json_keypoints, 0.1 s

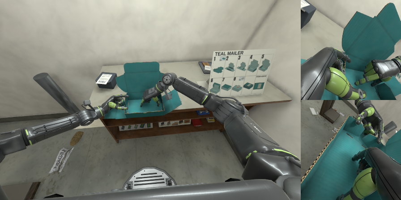R 506 -26 834, 1 1 -100, 1 100 1, 67, tips 16 -10 123, 15 100 125, 6 43 75, -10 41 66, -22 39 60. L 499 112 885, 1 -98 -17, -100 -1 -1, 54, tips 20 0 125, 17 -94 126, 6 -44 72, -10 -40 64, -21 -40 58. Base. Head -4 49. Camera 98 -4 1352, 66 -5 -75, -7 -100 0
{"right": {"points": [505.2, -27.5, 954.1, 505.8, -69.8, 833.7, 507.0, 17.4, 834.6], "thumb": [16.2, -10.3, 122.5], "index": [15.4, 100.3, 125.2], "middle": [5.9, 43.4, 74.8], "ring": [-9.7, 40.5, 65.9], "little": [-21.5, 39.1, 59.6]}, "left": {"points": [497.8, 230.1, 905.5, 462.3, 111.5, 884.4, 536.6, 112.4, 885.1], "thumb": [20.4, 0.4, 125.0], "index": [16.6, -93.8, 126.3], "middle": [6.4, -43.9, 72.2], "ring": [-9.6, -40.1, 64.0], "little": [-21.1, -39.6, 57.9]}, "base": [0.0, 0.0, 0.000], "head": [-0.069, 0.850]}

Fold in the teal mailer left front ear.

{"right": {"points": [504.6, -28.5, 944.2, 504.3, -64.7, 824.2, 505.4, 8.0, 824.3], "thumb": [18.5, -7.2, 123.1], "index": [15.5, 91.5, 126.6], "middle": [5.9, 43.4, 74.9], "little": [-21.1, 39.1, 58.9]}, "left": {"points": [497.9, 230.3, 900.6, 460.8, 111.7, 879.2, 538.3, 112.7, 879.5], "thumb": [15.1, 2.2, 124.8], "index": [14.6, -95.9, 125.7], "middle": [6.4, -43.9, 73.3], "ring": [-9.5, -40.1, 65.0], "little": [-20.8, -39.7, 57.7]}, "base": [-0.1, 0.0, 0.000]}
